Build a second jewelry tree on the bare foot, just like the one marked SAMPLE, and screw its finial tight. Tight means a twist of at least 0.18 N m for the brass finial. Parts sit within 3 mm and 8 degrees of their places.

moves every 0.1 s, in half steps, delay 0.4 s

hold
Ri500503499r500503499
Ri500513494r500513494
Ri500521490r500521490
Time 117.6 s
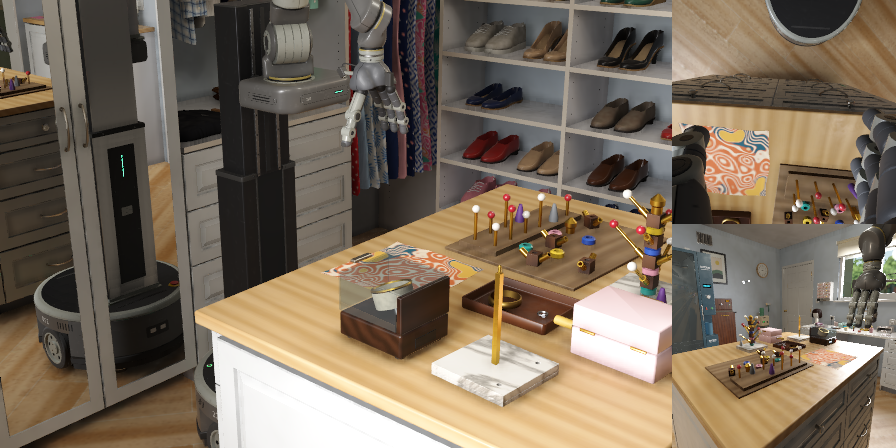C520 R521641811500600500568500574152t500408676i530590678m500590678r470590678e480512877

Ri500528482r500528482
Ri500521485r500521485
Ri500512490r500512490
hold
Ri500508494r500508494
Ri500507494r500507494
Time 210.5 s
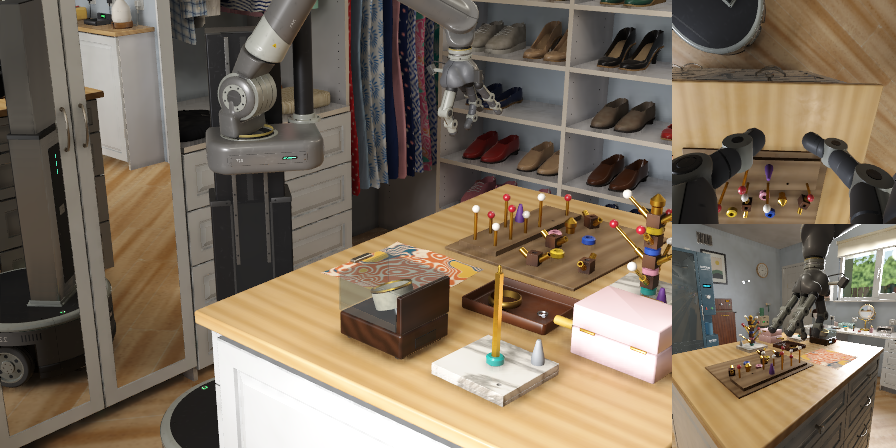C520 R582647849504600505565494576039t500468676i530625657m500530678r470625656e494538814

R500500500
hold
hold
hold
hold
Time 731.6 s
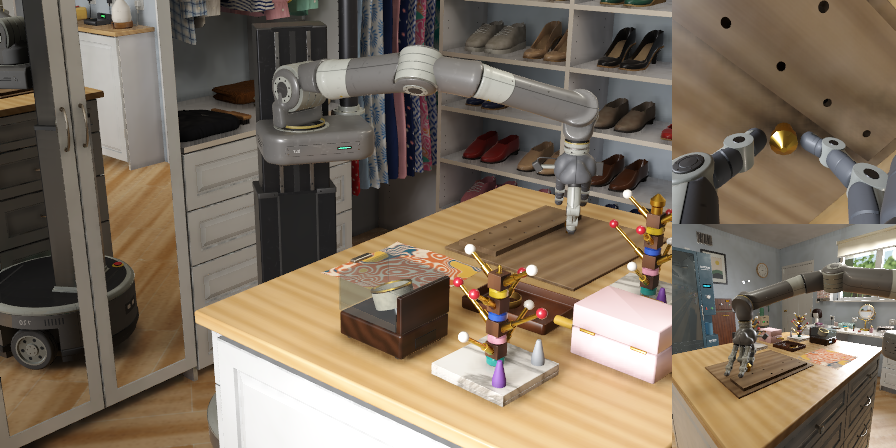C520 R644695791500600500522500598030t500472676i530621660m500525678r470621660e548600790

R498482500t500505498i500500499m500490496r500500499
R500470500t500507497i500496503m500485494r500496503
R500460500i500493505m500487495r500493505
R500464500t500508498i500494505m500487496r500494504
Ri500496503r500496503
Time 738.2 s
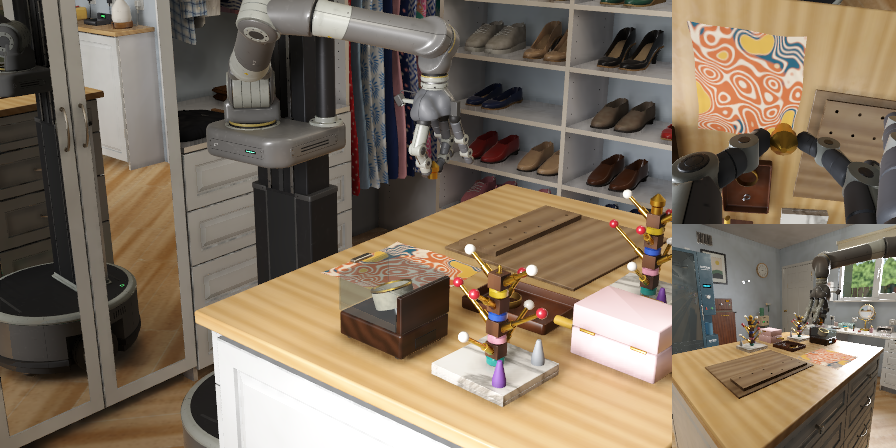C520 R537647738500600500571500570025t500475676i530608670m500523678r470601674e449566775

B559497447
B553497453
B547498458
B540498465
R504500504 B532498471
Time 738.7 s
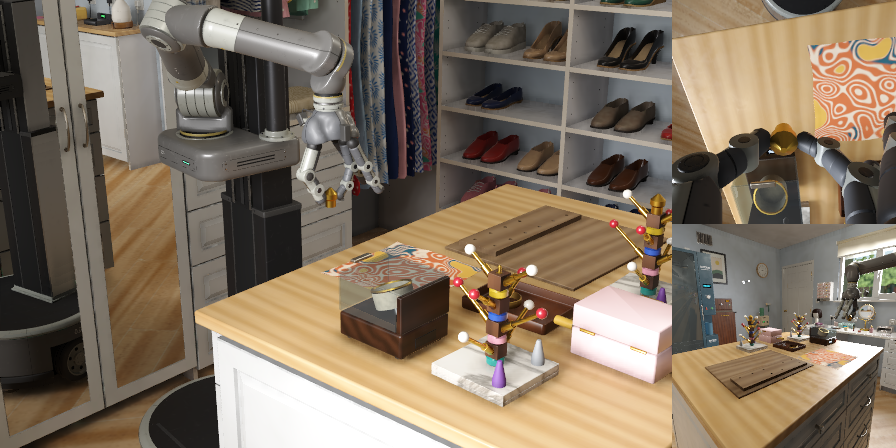C520 R485647701501600500584499554025t500475676i530608670m500523678r470601674e402566754

R504500502500500502500 B523499480
B514499489
R506498504 B506499496
B503499501
R502498502 B506499506
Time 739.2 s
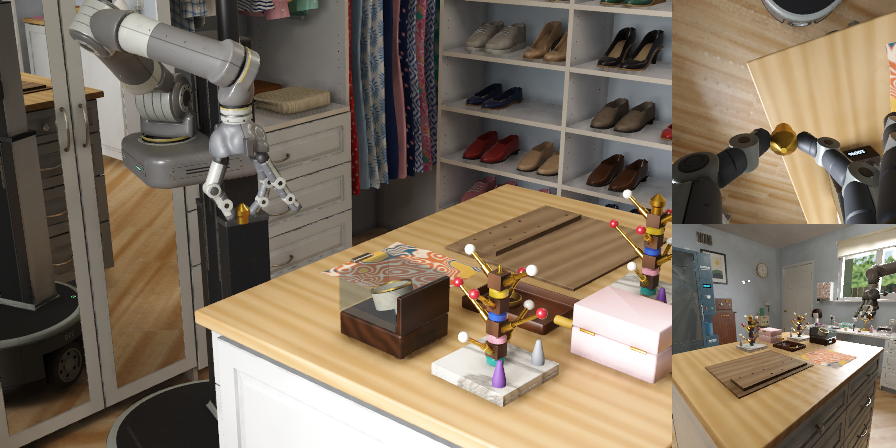C520 R449647683501600500590499543025t500475676i530608670m500523678r470601674e374567746

B511499511
B517500517
B522500523
B526500528
R500500500 B530500533
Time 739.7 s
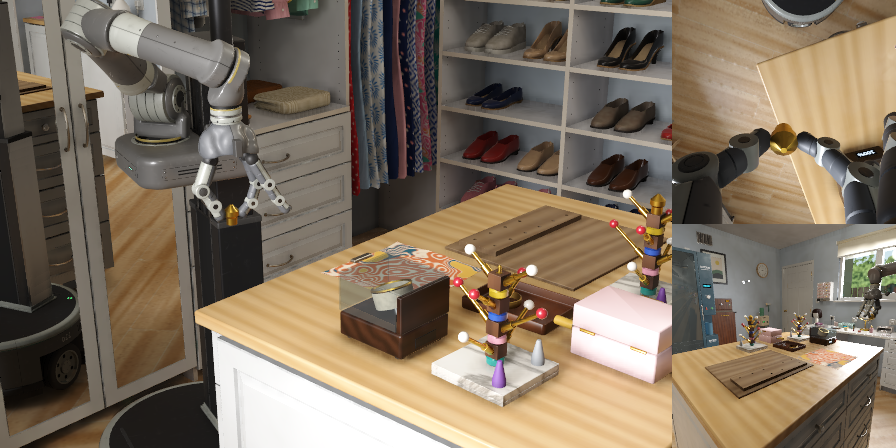C520 R447647682500600500590500543025t500475676i530608670m500523678r470601674e371566744

B535501538
R500500500500498500500 B539501543
B543502546
R500498500 B548502550
B551503553
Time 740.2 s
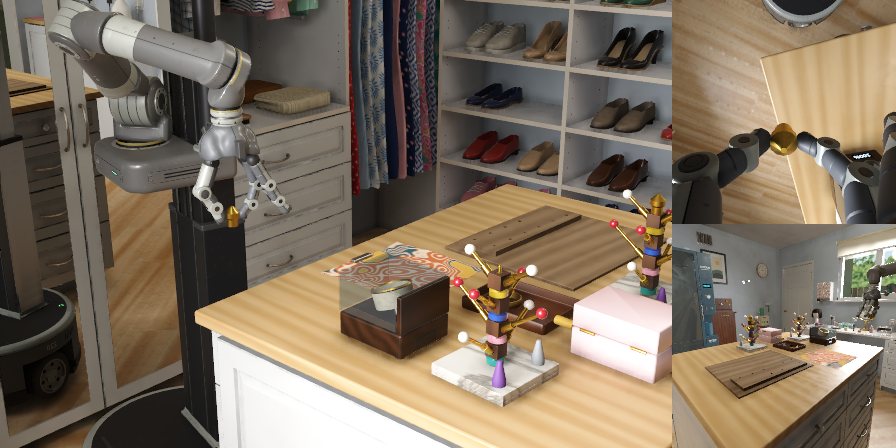C520 R449647680500600500584500554025t500475676i530608670m500523678r470601674e367566734

B554503556
B558503558
B561504561
R498500500 B564504564
B566505565
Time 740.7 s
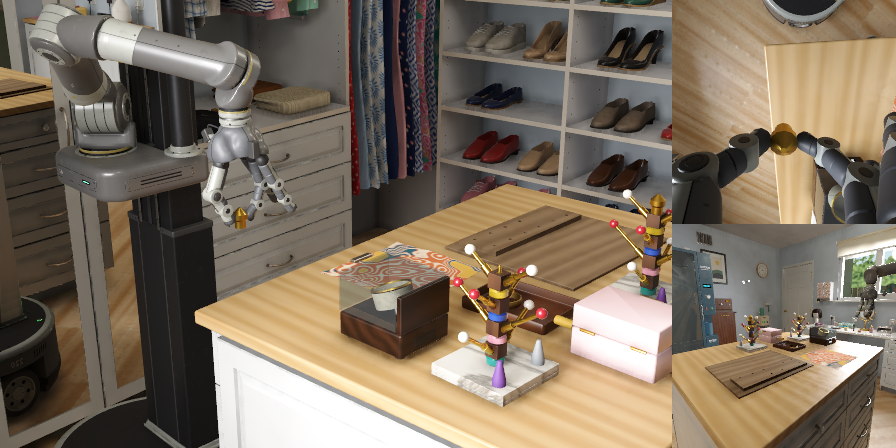C520 R454647677500600500572500569025t500475676i530608670m500523678r470601674e363566715

B568505566
B569505566
B571505568
B572505569
B573505569
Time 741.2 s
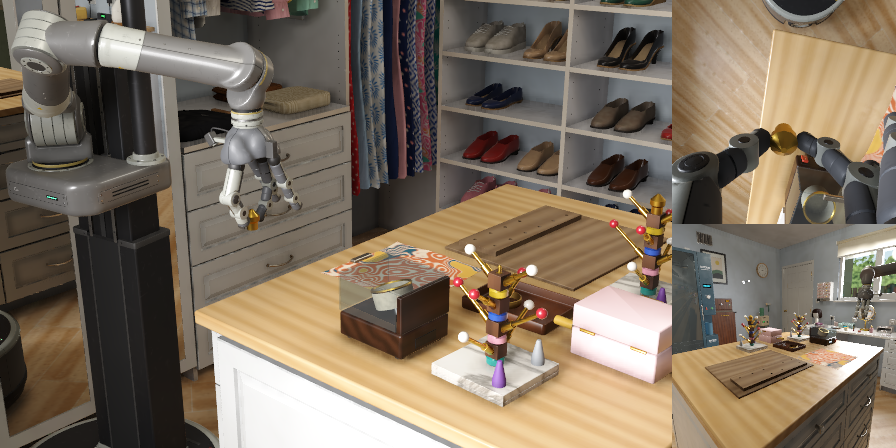C520 R460647675500600500553500585025t500475676i530608670m500523678r470601674e363566689

B574506570
B574506570
B573505569
B573505568
B572505569
